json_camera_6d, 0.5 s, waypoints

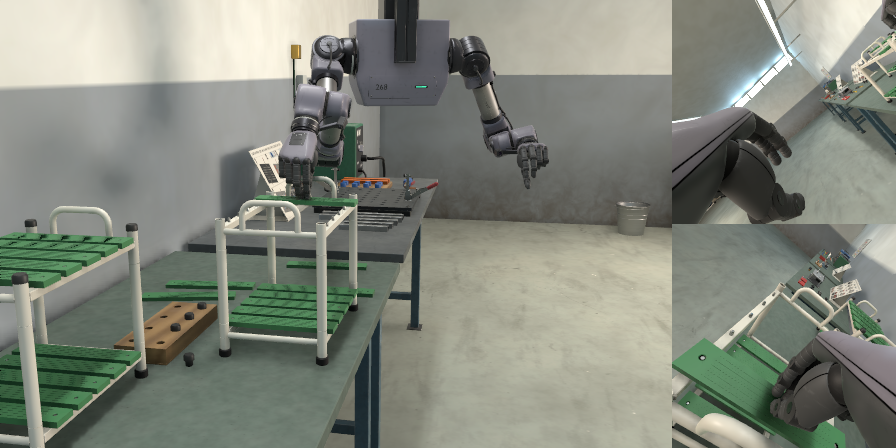R -68 -70 1575, 1 97 26, -22 25 -94, 0, tips 15 38 124, 21 54 125, 5 52 125, -11 40 66, -27 38 60. L 522 -123 1893, -4 89 -45, 15 45 88, 43, tips 15 -18 124, 23 -76 126, 5 -75 126, -11 -40 66, -27 -38 60. Base. Camera 556, 0 -98 -21
{"right": {"position": [-0.068, -0.070, 1.575], "rotation": [0.976, 0.049, -0.213, -0.219, 0.253, -0.942], "gripper": 0.000, "thumb": [0.015, 0.038, 0.124], "index": [0.021, 0.054, 0.125], "middle": [0.005, 0.052, 0.125], "ring": [-0.011, 0.040, 0.066], "little": [-0.027, 0.038, 0.060]}, "left": {"position": [0.522, -0.123, 1.893], "rotation": [-0.989, 0.035, 0.146, 0.146, 0.450, 0.881], "gripper": 0.043, "thumb": [0.015, -0.018, 0.124], "index": [0.023, -0.076, 0.126], "middle": [0.005, -0.075, 0.126], "ring": [-0.011, -0.040, 0.066], "little": [-0.027, -0.038, 0.060]}, "base": [0.000, 0.000, 0.000]}

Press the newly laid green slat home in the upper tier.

{"right": {"position": [-0.068, -0.068, 1.577], "rotation": [0.976, 0.051, -0.213, -0.219, 0.259, -0.941], "gripper": 0.000, "thumb": [0.018, 0.065, 0.112], "index": [0.020, 0.038, 0.119], "middle": [0.005, 0.039, 0.118], "ring": [-0.011, 0.040, 0.064], "little": [-0.027, 0.038, 0.058]}, "left": {"position": [0.522, -0.123, 1.893], "rotation": [-0.989, 0.035, 0.146, 0.146, 0.450, 0.881], "gripper": 0.043, "thumb": [0.015, -0.018, 0.124], "index": [0.023, -0.076, 0.126], "middle": [0.005, -0.075, 0.126], "ring": [-0.012, -0.040, 0.065], "little": [-0.027, -0.038, 0.059]}, "base": [0.000, 0.000, 0.000]}
